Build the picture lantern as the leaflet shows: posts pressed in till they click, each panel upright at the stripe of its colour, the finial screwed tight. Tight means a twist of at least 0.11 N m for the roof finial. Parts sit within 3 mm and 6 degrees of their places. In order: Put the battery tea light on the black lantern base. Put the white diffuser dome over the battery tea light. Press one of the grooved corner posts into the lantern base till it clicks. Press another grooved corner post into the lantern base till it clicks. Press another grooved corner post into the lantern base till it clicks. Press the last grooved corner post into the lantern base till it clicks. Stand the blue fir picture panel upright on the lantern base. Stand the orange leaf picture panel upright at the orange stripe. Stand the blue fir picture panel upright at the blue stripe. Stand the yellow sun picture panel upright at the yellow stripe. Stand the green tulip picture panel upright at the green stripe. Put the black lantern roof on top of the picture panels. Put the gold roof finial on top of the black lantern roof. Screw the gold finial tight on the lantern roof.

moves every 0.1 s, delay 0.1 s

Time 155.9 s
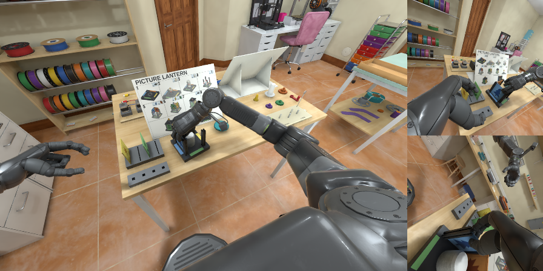C548 R477621356473593524420492441005t515537624i523558625m506558625r490543556l478542551e573593323 L415589307579557524529500404050t515485624i524421626m506420625r490460567l478461560e368570196 E477548

Rt500495500i501503500r500498507l501498506
Rr500500504l501499503
Rr500500503
R502494499r500500502l500500502
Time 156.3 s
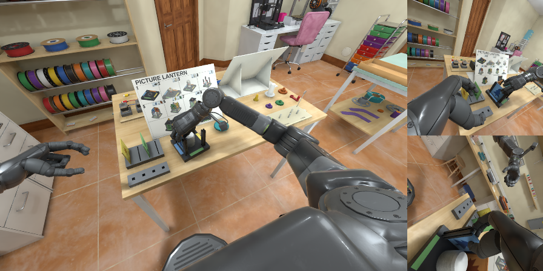C548 R477621356473593524420492441015t515532624i524562625m506562625r490541562l479540556e573593323 L415589307579557524529500404050t515485624i524421626m506420625r490460567l478461560e368570196 E477548

R504487497r500500502
R500480494r500500502
R488480491500501500500l500500502
R472485489500503500500r500499501
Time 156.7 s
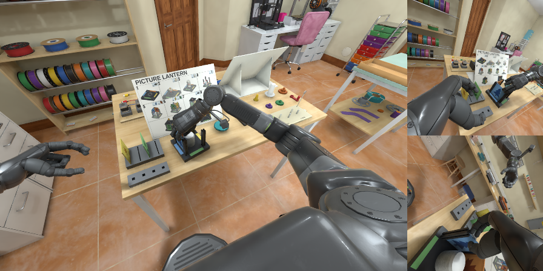C548 R477616355473593524420492441015t515532624i524562625m506562625r490541565l478540558e572591324 L415589307579557524529500404050t515485624i524421626m506420625r490460567l478461560e368570196 E477548

R458493490500504500500r500499501
R449499490500504500500l501499501
R446501491500504499500
R447502491500505499500
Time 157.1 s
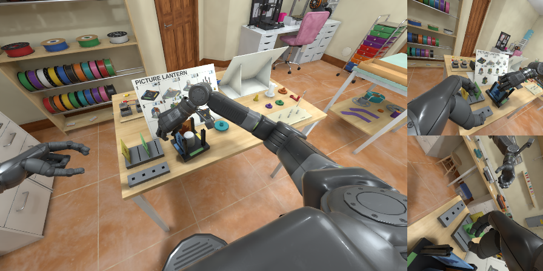C548 R461614351474593525417492445015t515532624i524562625m506562625r490540566l479539560e557592328 L415589307579557524529500404050t515485624i524421626m506420625r490460567l478461560e368570196 E477548

R448502491500505500500
R448501491500505501500
R448501491500504500500
R449501491500504500500
